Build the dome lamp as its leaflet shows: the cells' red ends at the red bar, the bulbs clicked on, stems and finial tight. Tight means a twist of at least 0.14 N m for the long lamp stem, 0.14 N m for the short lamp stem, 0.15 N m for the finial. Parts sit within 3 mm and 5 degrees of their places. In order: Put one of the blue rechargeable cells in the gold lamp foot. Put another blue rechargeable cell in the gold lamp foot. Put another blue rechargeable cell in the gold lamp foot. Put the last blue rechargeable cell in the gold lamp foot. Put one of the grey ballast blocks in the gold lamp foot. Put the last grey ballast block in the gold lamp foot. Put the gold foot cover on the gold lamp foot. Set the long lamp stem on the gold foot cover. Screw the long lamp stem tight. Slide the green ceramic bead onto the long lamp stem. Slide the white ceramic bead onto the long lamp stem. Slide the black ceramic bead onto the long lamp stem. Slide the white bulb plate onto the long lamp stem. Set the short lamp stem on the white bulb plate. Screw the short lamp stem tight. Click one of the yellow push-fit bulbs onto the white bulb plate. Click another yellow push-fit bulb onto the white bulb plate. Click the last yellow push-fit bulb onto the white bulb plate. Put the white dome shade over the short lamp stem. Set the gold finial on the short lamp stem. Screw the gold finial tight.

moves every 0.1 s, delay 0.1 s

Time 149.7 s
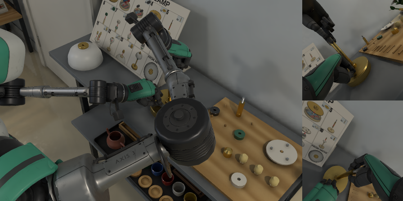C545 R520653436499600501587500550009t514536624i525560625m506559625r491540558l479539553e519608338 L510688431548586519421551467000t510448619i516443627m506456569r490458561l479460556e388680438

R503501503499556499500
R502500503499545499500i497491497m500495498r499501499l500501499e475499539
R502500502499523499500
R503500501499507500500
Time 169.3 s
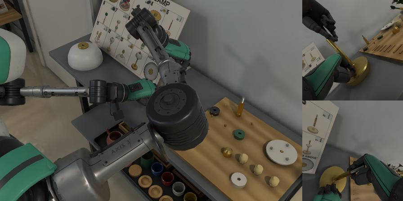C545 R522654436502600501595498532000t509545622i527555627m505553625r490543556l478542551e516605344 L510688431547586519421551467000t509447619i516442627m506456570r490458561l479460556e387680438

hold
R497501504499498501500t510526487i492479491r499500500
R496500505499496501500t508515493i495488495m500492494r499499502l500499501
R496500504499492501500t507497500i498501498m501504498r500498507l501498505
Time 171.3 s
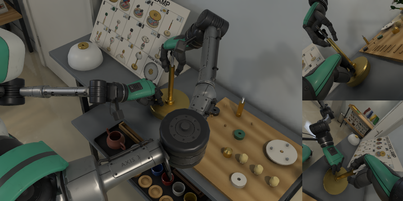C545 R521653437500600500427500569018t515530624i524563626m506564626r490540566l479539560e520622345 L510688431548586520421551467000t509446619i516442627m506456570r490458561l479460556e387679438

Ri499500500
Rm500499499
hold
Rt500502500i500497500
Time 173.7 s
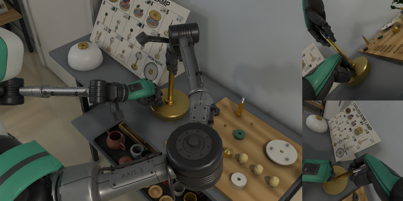C545 R521653437501600501507499600005t509538623i526558625m506558624r490542556l478541551e524615330 L510688431547586520421551467000t509446619i516442627m506456570r490458561l479460556e387679438

Rt517530484i494483492m499488493r500502499 L501521503
R503501503499501500500
hold
R502502502500500500500t519530484i495482492
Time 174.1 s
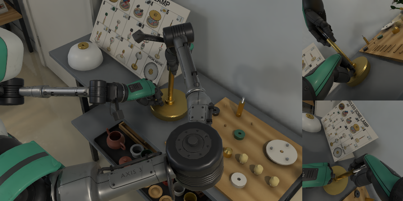C545 R520653437500600501514499599004t508539622i525558625m505558623r490543555l478542551e523614330 L510688431548586520421552467000t509446619i516442627m506456570r490458561l479460556e387679438

hold
Rt521530484m501488494
hold
Rt516528487i496483493m500489495
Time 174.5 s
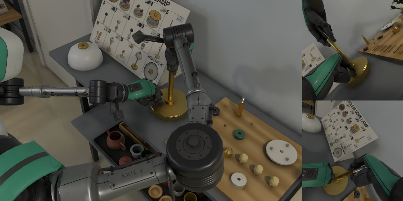C545 R520653437500600502514498599004t508539622i525559625m505558623r490543555l478542551e524614329 L510688431548586520421552467000t509446619i516442627m506456570r490458561l479460556e387679438

R502501503t509513496i497492497m500495498
R502501503498500500500t499500500i500499500m499501500
R503501503498499500500t499499500i499501500m500503501
R502501502t499499499i499501499m500504500
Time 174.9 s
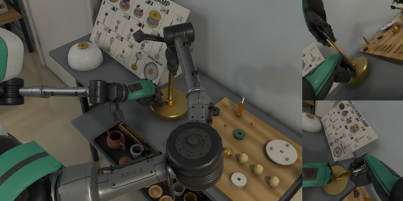C545 R521653437501600500514500599007t508538623i526560626m505557623r490543555l478542551e523614330 L510688431548586520421552467000t509446619i516442627m506456570r490458561l479460556e387679438

R502497502500499500500t500499499i499501499m500504500
R503490502t501497500i500503500m500504500
R503479502t504487501i500510500m500511501r500498504l500498504
R503468502t506481501i499515500m501516501l500499503
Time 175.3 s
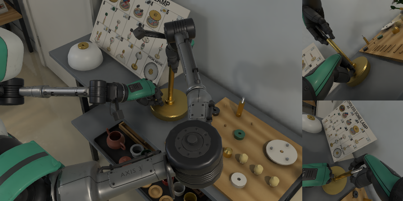C545 R521648437501600500513499599017t508533623i525565625m505564624r490543556l478541551e523613330 L510688431548586520421552467000t509446619i516442627m506456570r490458561l479460556e387679438

R506465499t506484501i499512500m501514501r500498507l501498506
R512469496i499506500m501507501l501500503e496486499
R519483491m501501501r500500502l500500503
R527502487499501501500r500500502l500500502
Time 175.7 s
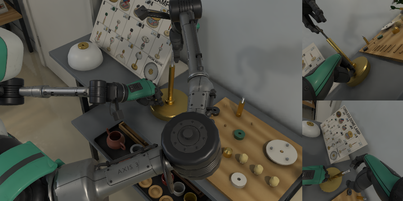C545 R525635434501600501513499599045t514517624i524576625m506577625r490541563l478540557e522608330 L510688431548586520421552467000t509446619i516442627m506456570r490458561l479460556e387679438

R533520483r500500502
R535531482
R535536481500501500500r500500502l501500501
R535538481
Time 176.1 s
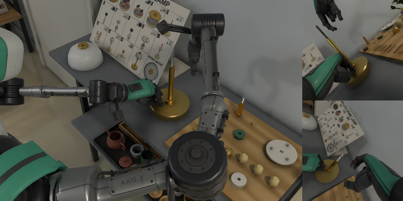C545 R537644427500600500514500599045t514517624i524576625m507576625r490541564l478540558e524613324 L510688431548586520421552467000t509446619i516442627m506456570r490458561l479460556e387679438

R535538482e503513481
R534537482500501500500r500499501l500499501
R534537481
R535538481
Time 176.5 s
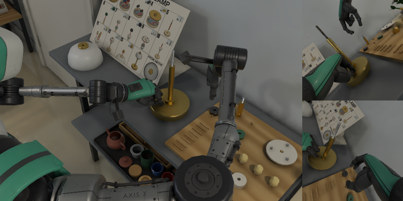C545 R553661417501600500515500599045t514517624i524576625m507576625r490540566l479539560e526621314 L510688431548586520421552467000t509446619i516442627m506456570r490458561l479460556e387679438

R535538482
R534538482500501500500
R532535483
R529532484499501500500
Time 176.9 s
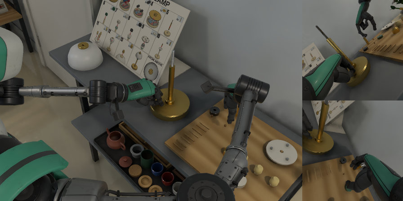C545 R567677408501600500516499599045t514517624i524576625m507576625r490540566l479539560e526628311 L510688431548586520421552467000t509446619i516442627m506456570r490458561l479460556e387679438

R522525489
R514517494
R508510498
hold
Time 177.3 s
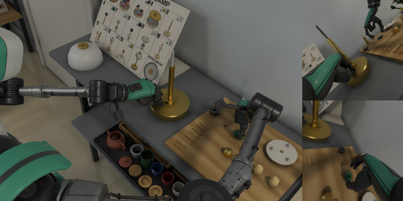C545 R573684404501600500517500599045t514517624i524576625m507576625r490540566l479539560e527631311 L510688431548586520421552467000t509446619i516442627m506456570r490458561l479460556e387679438

hold
hold
hold
R502502502500500501500
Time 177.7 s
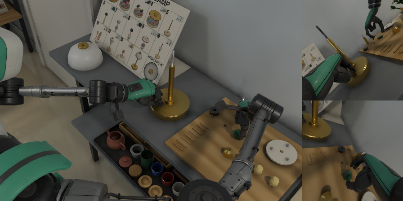C545 R573684404501600500517500599045t514517624i524576625m507576625r490540566l479539560e526631311 L510688431548586520421552467000t509446619i516442627m506456570r490458561l479460556e387679438

hold
hold
hold
hold
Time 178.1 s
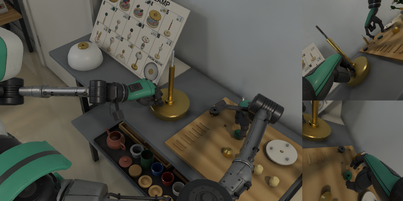C545 R573684404500600500517500599045t514517624i524576625m507576625r490540566l479539560e526631311 L510688431548586520421552467000t509446619i516442627m506456570r490458561l479460556e387679438

R501503502
hold
hold
R502505501i500499500m500499500
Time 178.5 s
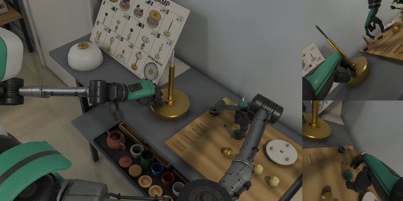C545 R573684404500600500517500599045t514517624i524576625m507576625r490540566l479539560e526631311 L510688431548586520421552467000t509446619i516442627m506456570r490458561l479460556e387679438

R502507500500501500500t501505500i500495500m500495500
R502510499
R503512499i500496500m500495500e501500500
R503512501t500503500i499496500m500495500
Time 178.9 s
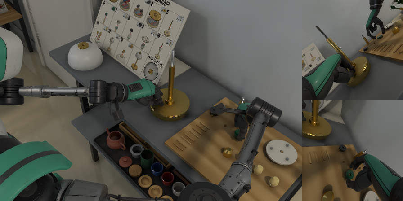C545 R573687403501600500518500598036t515521624i524571625m506572625r490540566l479539560e526632310 L510688431548586520421552467000t509446619i516442627m506456570r490458561l479460556e387679438

R502509502t500503500i500496500m500495500
Ri500496500m500495500
R502503501t500503500i500496500m500498500
Rt500499500i500496500m500500499
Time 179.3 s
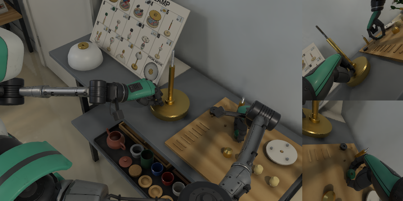C545 R573689403501600500518500598030t515523624i524567625m507568626r490540566l479539560e527632310 L510688431548586520421552467000t509446619i516442627m506456570r490458561l479460556e387679438

Ri500501500m500499499
Rt500504500i499499500m500496499r500500499l500501499
Rt501509499i499497499m500494499r500500497l501501498
R502499502t501508499l501500497
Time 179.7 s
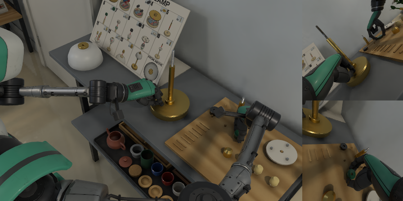C545 R573689403501600500518500598029t515523624i524567625m507568625r490540566l478539559e527632310 L510688431548586520421552467000t509446619i516442627m506456570r490458561l479460556e387679438

R501495502t500508498i500496499m499494498r500500497l501500497
R498488504r500500497
R493481507r500500497l501500498
R486474513r500500497l500500498
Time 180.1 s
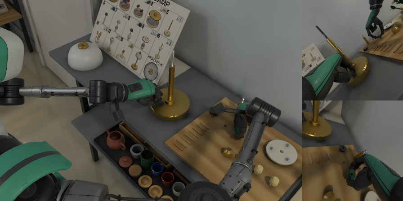C545 R572685404501600500518500598028t515524624i524566625m506567625r490540562l479539556e526631310 L510688431548586520421552467000t509446619i516442627m506456570r490458561l479460556e387679438

R480470517
R475468521r500501497l500500498
R472467522t500509498i499496499m500494498l500501498e500484508
R470467523t500510498m500493498r500501498e499481509
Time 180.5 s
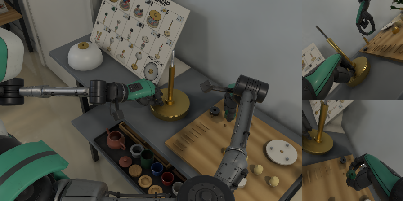C545 R560669412501600500518500598027t515524624i524565625m506567625r490540558l479540553e526625311 L510688431548586520421552467000t509446619i516442627m506456570r490458561l479460556e387679438

R470467523t500511498r500501498l500501498e499484512
R471467523m500492498
R471467524m500491497r499501499l500501499
R471466524r499501499l500501499
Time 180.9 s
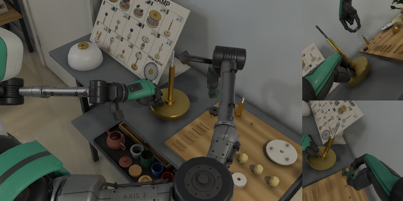C545 R548655420501600500518500598025t516526624i523563624m506568626r490541557l478541551e526620315 L510688431548586520421552467000t509446619i516442627m506456570r490458561l479460556e387679438

R471466523
R471467523e494481520 Le500503498
R471468523e492478522
R472469523
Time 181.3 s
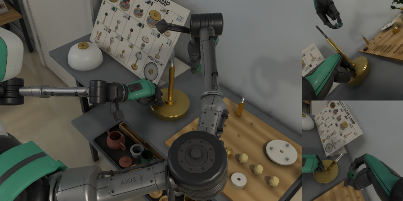C545 R532638430500600500517500598025t516526624i523563624m506568626r490542556l478542551e523610326 L510688431548586520421552467000t509446619i516442627m506456570r490458561l479460556e387679438

R474473522
R479483518t498509498r500501500
R486492513
R494500508
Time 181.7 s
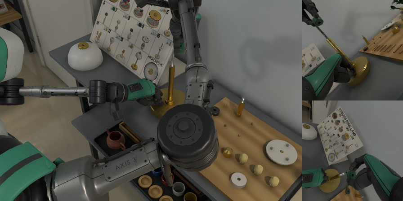C545 R521629437500600500517500598025t515525624i523563624m506568626r490542556l478542551e520605334 L510688431548586520421552467000t509446619i516442627m506456570r490458561l479460556e387679438

R500505504
R502506503i501500500m500490496
hold
hold
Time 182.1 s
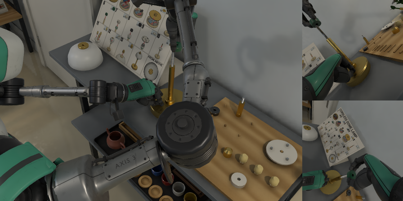C545 R521630438500600500517500598025t514525624i524563624m506567626r490543556l478542551e520605334 L510688431548586520421552467000t509446619i516442627m506456570r490458561l479460556e387679438

Ri499498500m500491497
hold
hold
hold
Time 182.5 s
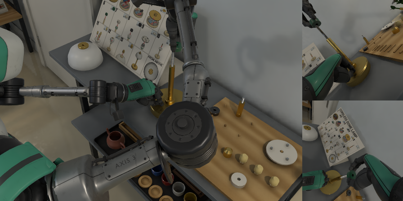C545 R520630438500600500517500598025t514525624i523562625m506567626r490543556l478542551e520605334 L510688431548586520421552467000t509446619i516442627m506456570r490458561l479460556e387679438

R501502502
R500503502
R499503503
R499503503
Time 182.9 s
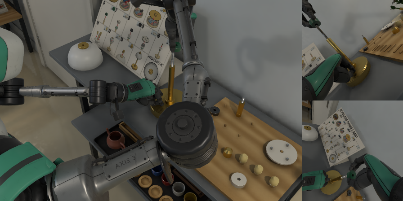C545 R520630438500600500517500598025t514525624i523562625m506567626r490543556l478542551e520605334 L510688431548586520421552467000t509446619i516442627m506456570r490458561l479460556e387679438

R500504503
R501506503
R502507502
R503508502
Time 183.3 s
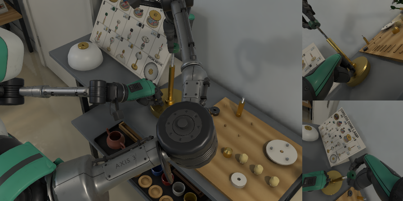C545 R519631438500600500517500598025t514525624i523562625m506567626r490543556l478542551e520606334 L510688431548586520421552467000t509446619i516442627m506456570r490458561l479460556e387679438

R503508502
R503507502
R503507502
R503508502
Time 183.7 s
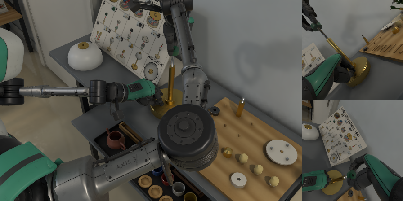C545 R519634438500600500517500599025t514525624i523562625m506567626r490543556l478542551e520607334 L510688431548586520421552467000t509446619i516442627m506456570r490458561l479460556e387679438

R503508502
R503508502
R503508502
R503508502
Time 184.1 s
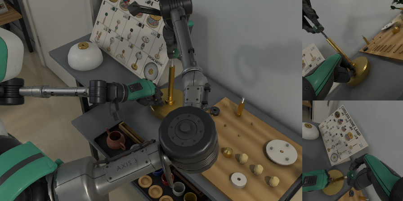C545 R519636438500600500517500598025t514525624i523562625m506567626r490543556l478542551e521608333 L510688431548586520421552467000t509446619i516442627m506456570r490458561l479460556e387679438

R503508503
R503508503
R503507502
R503507502
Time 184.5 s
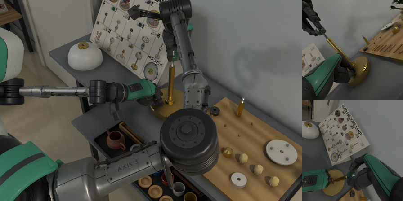C545 R519639438500600500517500598025t514525624i523562625m506567626r490543556l478542551e521609333 L510688431548586520421552467000t509446619i516442627m506456570r490458561l479460556e387679438

R503508502e500499499
R503509502
R503508502
R503508502
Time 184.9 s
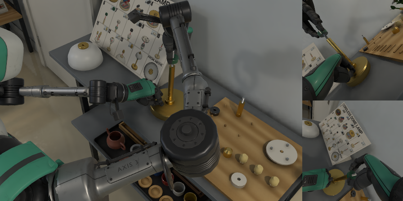C545 R519641438500600500517500598025t514525624i523562625m506567626r490543556l478542551e521609332 L510688431548586520421552467000t509446619i516442627m506456570r490458561l479460556e387679438

R503508502
R503508502
R503508502
R503508502
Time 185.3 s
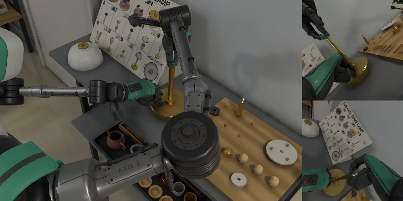C545 R519644438500600500517500598025t514525624i523562625m506567626r490543556l478542551e522610332 L510688431548586520421552467000t509446619i516442627m506456570r490458561l479460556e387679438

R503507502
R503507502
R503508502
R503508502
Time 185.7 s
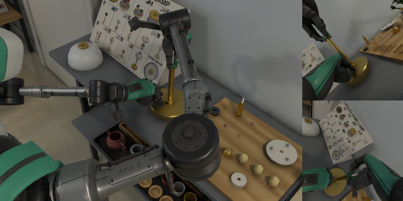C545 R519646438500600500517500598025t514525624i523562625m506567626r490543556l478542551e522611332 L510688431548586520421552467000t509446619i516442627m506456570r490458561l479460556e387679438

R503507502
R503502502
hold
Rt500510498m500491497
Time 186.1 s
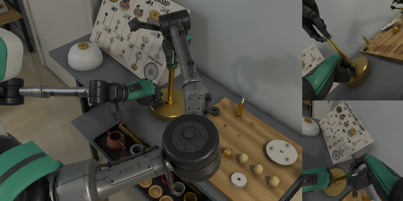C545 R519646438500600500517500598025t514525624i523562625m506567625r490543556l478542551e522611332 L510688431548586520421552467000t509446619i516442627m506456570r490458561l479460556e387679438

hold
hold
hold
Rt500507499m500493498
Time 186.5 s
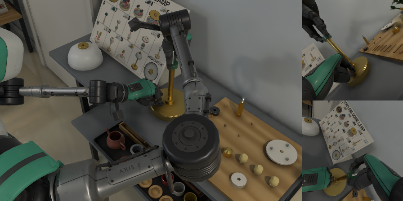C545 R519646438500600500517500598025t515525624i523562625m506567625r490543556l478542551e522611332 L510688431548586520421552467000t509446619i516442627m506456570r490458561l479460556e387679438

R503502502500499500500t500502500i500499500m500498500
R503502502500498500500t500499500i500501500m500501500
R503501502t500499500i500502500m500502500
R503496502499499501500t500498500i500503500m500502500
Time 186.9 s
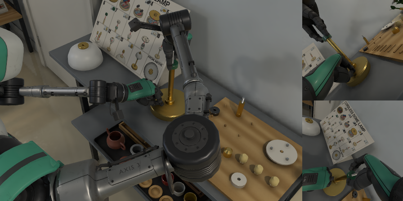C545 R519646438501600501516499599027t515523624i523562625m507568626r490543556l478542551e522612332 L510688431548586520421552467000t509446619i516442627m506456570r490458561l479460556e387679438

R503489502t500498500i500503500m500502500
R504477499t500494500i500509501m500506500r500499502l500499501
R507469495t500490500i500515501m500511500r500499504l500499504
R511470488t500492500l500499503
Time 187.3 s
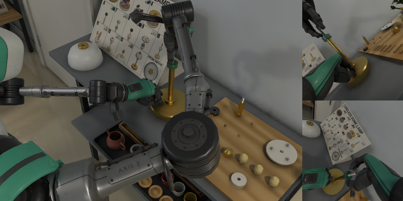C545 R519638437500600500515500599037t515519624i523569625m507573626r490542557l478541551e522610332 L510688431548586520421552467000t509446619i516442627m506456570r490458561l479460556e387679438

R516478480r500499506l501499505
R520493473t500499500e504499475
R523510469r500499505l500500503
R525521466r500499503l500500502
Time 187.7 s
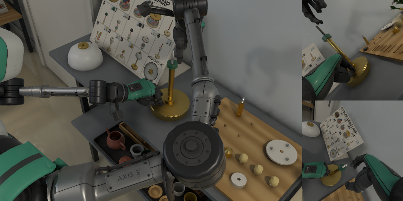C545 R527632425500600500515500599052t515513624i523579626m507581626r490541564l478540557e523609321 L510688431548586520421552467000t509446619i516442627m506456570r490458561l479460556e387679438

R525527465i501501500r500500502
R525529465499501500500r500500501l501500501
R525530465l501500501
R525530466e498515465
